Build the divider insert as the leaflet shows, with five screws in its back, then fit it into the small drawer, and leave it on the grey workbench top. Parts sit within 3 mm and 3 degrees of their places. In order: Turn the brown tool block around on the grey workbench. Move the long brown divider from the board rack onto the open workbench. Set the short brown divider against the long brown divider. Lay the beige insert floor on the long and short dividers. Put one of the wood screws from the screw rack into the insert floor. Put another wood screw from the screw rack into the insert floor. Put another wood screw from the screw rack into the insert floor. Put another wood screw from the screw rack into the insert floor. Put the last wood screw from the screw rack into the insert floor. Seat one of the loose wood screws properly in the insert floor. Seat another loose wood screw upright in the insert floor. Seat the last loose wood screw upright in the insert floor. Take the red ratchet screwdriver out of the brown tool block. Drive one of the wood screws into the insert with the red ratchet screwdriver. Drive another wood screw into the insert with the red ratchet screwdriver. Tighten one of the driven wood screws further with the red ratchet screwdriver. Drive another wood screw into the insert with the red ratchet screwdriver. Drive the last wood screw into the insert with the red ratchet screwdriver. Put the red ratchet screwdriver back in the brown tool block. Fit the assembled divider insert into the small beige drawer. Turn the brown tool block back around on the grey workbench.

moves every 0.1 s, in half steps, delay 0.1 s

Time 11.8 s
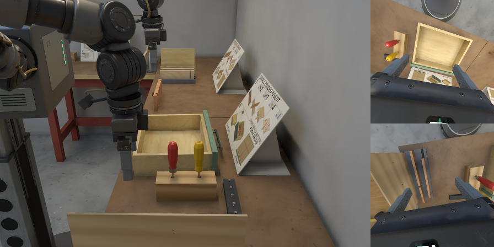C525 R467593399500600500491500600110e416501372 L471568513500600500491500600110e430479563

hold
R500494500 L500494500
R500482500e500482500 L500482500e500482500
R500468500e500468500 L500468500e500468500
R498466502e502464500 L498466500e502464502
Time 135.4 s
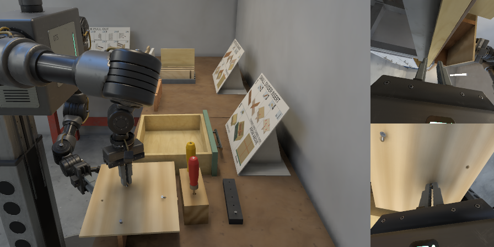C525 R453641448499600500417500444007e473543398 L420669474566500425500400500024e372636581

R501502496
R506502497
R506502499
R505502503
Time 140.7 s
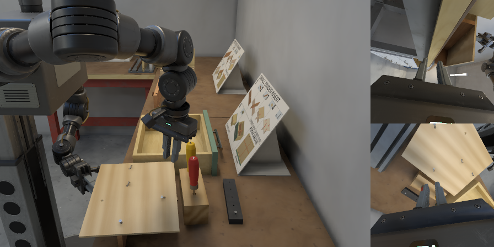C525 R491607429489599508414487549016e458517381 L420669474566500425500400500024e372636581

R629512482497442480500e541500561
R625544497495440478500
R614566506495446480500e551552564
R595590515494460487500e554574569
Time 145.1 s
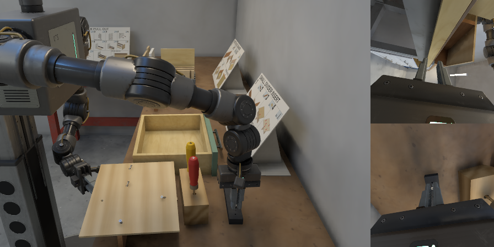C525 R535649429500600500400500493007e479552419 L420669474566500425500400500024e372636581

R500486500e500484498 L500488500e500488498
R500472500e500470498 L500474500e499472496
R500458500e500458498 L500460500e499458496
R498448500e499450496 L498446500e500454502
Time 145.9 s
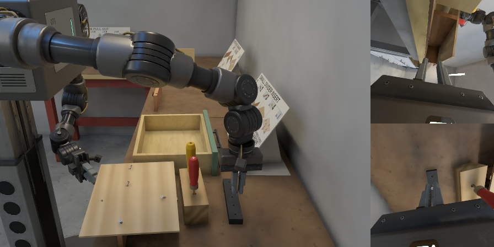C525 R535634429500600500400500493007e479539418 L420654474567500425500400500024e372624582

R500454500e500454500 L500454500e500454498
R498454500e500454500 L500454500e500454498
R498454500e500454500 L500454500e500454498
R500454500e500454500 L500454500e500454498
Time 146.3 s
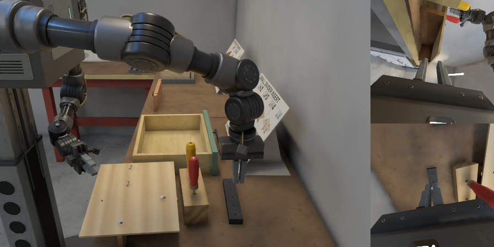C525 R534625429500600500400500493007e479530418 L420645474567500425500400500024e372615582

R500456500e500456502 L500456500e500454498
R500458502e500458502 L500458500e499454496
R500466500e501464504 L500466500e499454492
R500480500e501478504 L500480500e499470494
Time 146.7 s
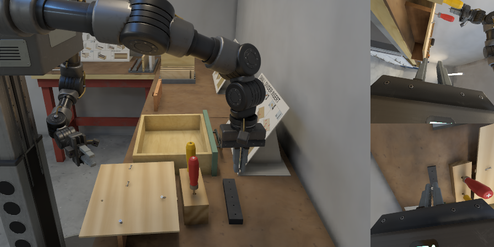C525 R534616429500600500400500493007e479521418 L420637474566500425500400500024e372606582

Le499488496
hold
hold
hold
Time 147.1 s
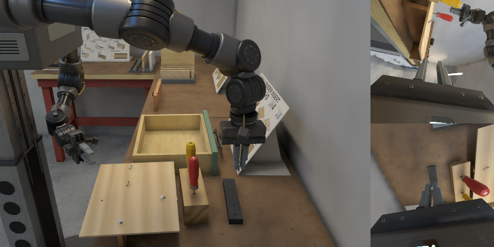C525 R534615429500600500400500493007e479518419 L420635474566500425500400500024e372602581

hold
R449496483511504507500
R400492465522508513500
R370488453530510514500
R361490459532510512500e422488333
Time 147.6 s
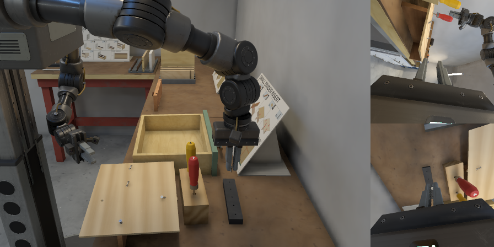C525 R526614427497600506400497495007e475516406 L421635475566500425500400500024e372602581

R361496473531510508500e410498349
R363502487531510502500
R366504494530510498500
R366504494531510494500
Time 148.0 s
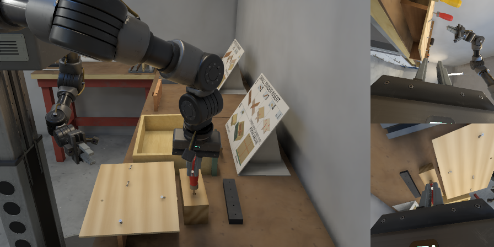C525 R499614420493596526400493501007e458515375 L420635474566501425500400499024e372602581

R362508493531512494500
R358512493527512492500e365518414 L498500498
R358524493522512495500e371514431
R362532495518510496500e382514448
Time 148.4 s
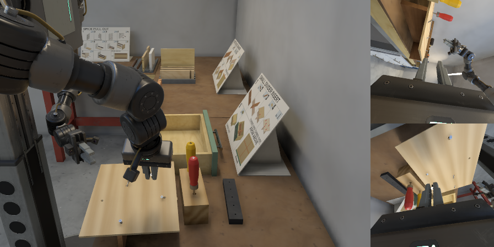C525 R473616419500590544400497507007e432520354 L420635474566501425500400499024e372602581

R366542492516510496500
R370544492513510494500
R370548492512510496500
R374550495512510496500
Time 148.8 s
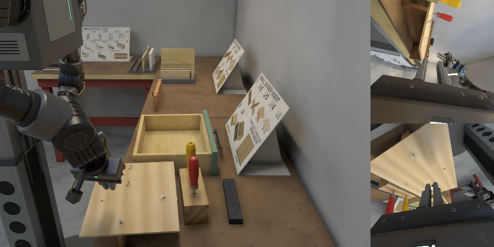C525 R446623418507584553401499514007e410523345 L420635474566500425500400500024e372602581

R393554499510510497500
R421556501508508497500
R456562502
R482562504
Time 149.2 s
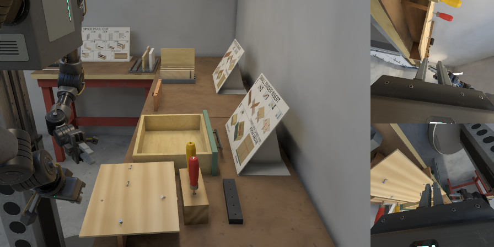C525 R424634417512580558402500520007e400526344 L420635474566500425500400499024e372602581

R499550504
R502532502
R502514500
hold
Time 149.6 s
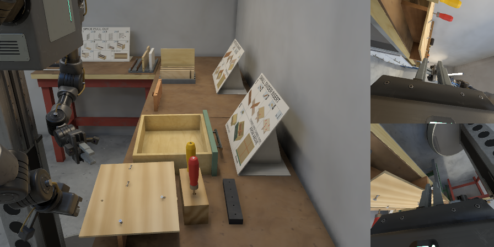C525 R422644418512580559402500521007e404533346 L420635474566501425500400499024e372602581

hold
R500500500
hold
L501510496500498500503
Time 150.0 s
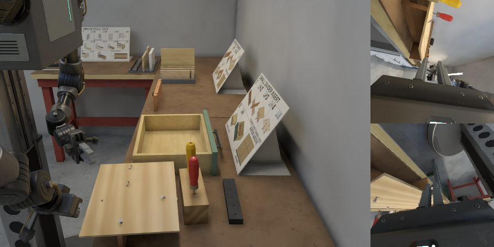C525 R422644418512580559402500521007e404534346 L420635474566500425500400500024e372602581

L504528485498496500500
L511540474498494500500
L518536467500494500500
L527526462500496500495
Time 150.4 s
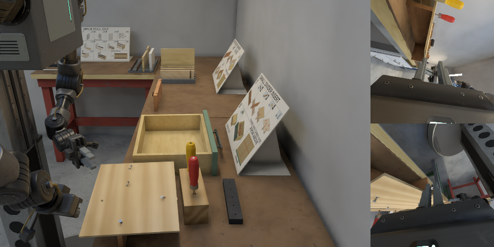C525 R422644418512580559402500521007e404534346 L421640472568500427500400501027e371603575

L537512459
L544504455
L546502455
L541502458
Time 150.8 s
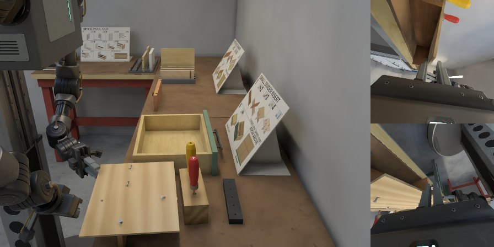C525 R422644418512580559402500521007e404534346 L428643464569499428500400501022e374604564

L535500465
L529500474
L520502481
L511502488
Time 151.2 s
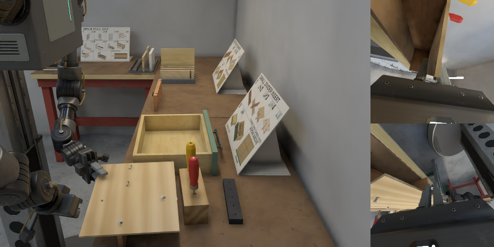C525 R423644417512580559402500521007e404534346 L436643456569499428500400501022e379604556

L505500493
hold
hold
L500500502500500500478
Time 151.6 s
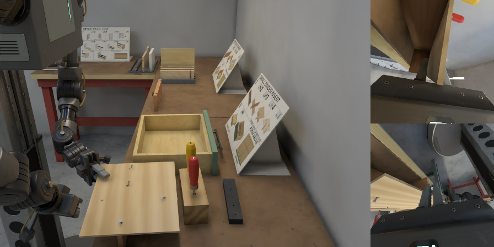C525 R422644418512580559402500521007e404534346 L437643455570500428500400501022e380604554

hold
hold
hold
hold
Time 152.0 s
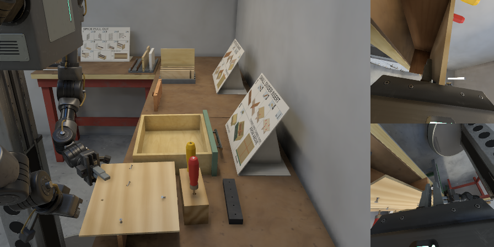C525 R423644418512580559402500521007e404534346 L437644455570500428500400500005e379604555

hold
hold
hold
hold
L502498500
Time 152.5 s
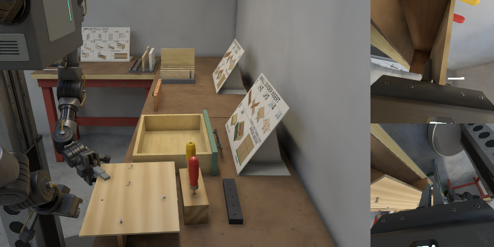C525 R423644418512580559402500521007e404534346 L437644455570500428501400500005e379604555

L504498499500502498500
L504498501
hold
L503498504498502500500
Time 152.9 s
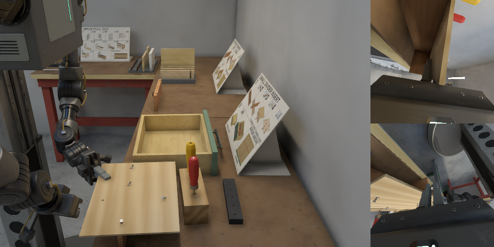C525 R422644418512580559402500521007e404534346 L437644455569500428500400500005e380604555

hold
L500500502498502498500
L500500500
hold
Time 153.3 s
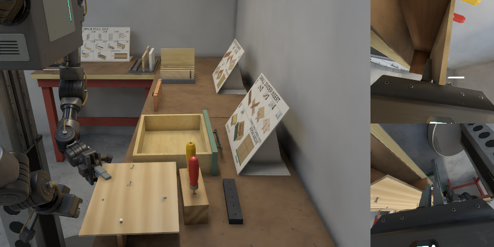C525 R423644418512580559402500521007e404534346 L437644455568500427500400500005e381604556

hold
hold
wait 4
L500498502
L503498504
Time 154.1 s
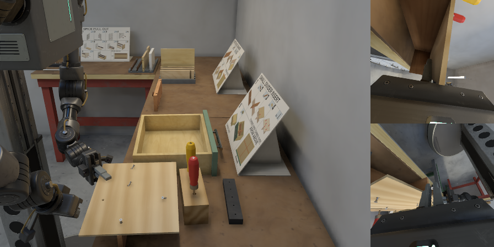C525 R423644418512580559402500521007e404534346 L438644455568500427500400500005e381604556

hold
hold
L500500502
hold
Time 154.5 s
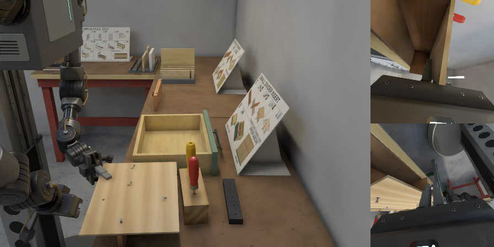C525 R423644418512580559402500521007e404534346 L438644456568500427500400500005e381604557

hold
L500498502500500500500
hold
hold
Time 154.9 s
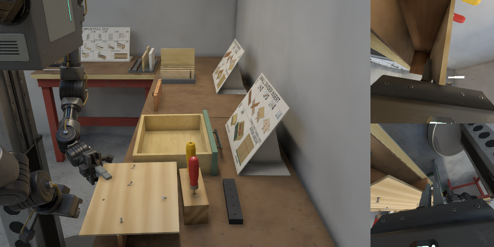C525 R422644417512580559402500521007e404534346 L438644456568500426500400500005e381604557

hold
hold
hold
hold
